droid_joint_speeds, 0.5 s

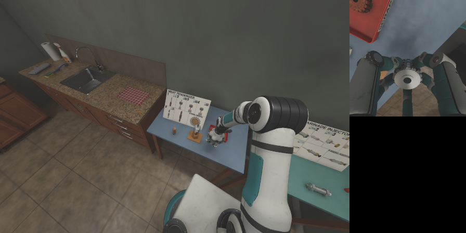R joints -23 44 109 0 27 -147, 515 196 144, 0 0 -100, -99 17 0, 42, tips 0 -28 145, 26 -9 145, 18 23 146, -18 24 146, -28 -8 146. Torso joints 903. Base. Camera 7 229 982, 52 33 -79, 54 -84 0

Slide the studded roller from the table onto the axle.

[-0.18, -0.27, -0.19, -0.02, 0.45, 0.02, 0.83, 0.000, 0.000, 0.000, 0.000, 0.000, 0.000, 0.000, 0.000, 0.000, 0.000, 0.000, 0.000, 0.000, 0.000, 0.000, 0.000, 0.000, 0.000, 0.000]
